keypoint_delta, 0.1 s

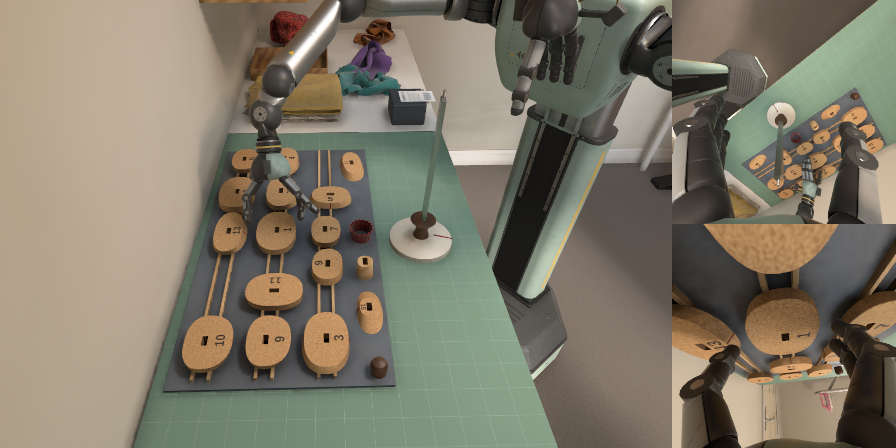R -147 709 820, 7 84 -54, 100 -6 3, 105, tips 0 -62 145, 23 60 147, 0 60 147, -23 100 131. L 326 330 696, 9 99 -8, -65 0 -76, 126, tips 0 76 145, 23 -74 147, 0 -74 147, -23 -74 147. Base. Camera 1575, 0 67 74, 100 0 0

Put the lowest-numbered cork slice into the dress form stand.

R500522493503498500494499499t500500500i500500500m500500500r500503497 L500500500 B500500500
